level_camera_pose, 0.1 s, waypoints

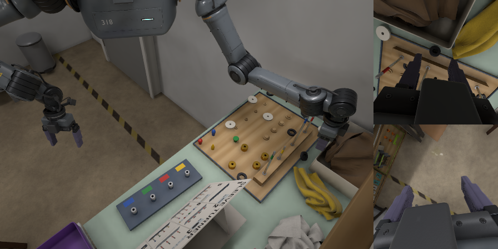R -481 739 529, -2 97 -25, -100 0 8, 94. L 485 719 506, 16 99 4, -59 12 -80, 53. Base. Camera 1632, -2 77 64, 100 2 0
R380685382498597475400500508094 L621680376516599504441512420053 B500500500

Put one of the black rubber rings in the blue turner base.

R380685382498597476400500507094 L620695377502598518439516422053
